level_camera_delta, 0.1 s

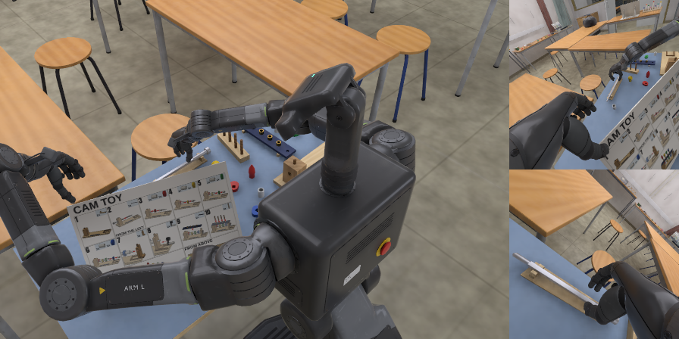R -243 1072 1112, 0 100 0, -69 0 73, 27, tips 15 26 124, 23 67 125, 6 68 125, -10 40 66, -21 39 59. L -445 827 753, 34 94 1, 4 0 -100, 66, tips 15 -6 125, 21 -87 126, 4 -87 125, -12 -88 122, -27 -87 110. Base. Camera 1878, 0 72 70, 100 0 0

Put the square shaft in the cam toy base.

R498524500501500501502t499499501i500502500m500501501r500500501l500500500 L501500500500500500501t500500500i500500500m500500500r500500500l499498499 B500500500
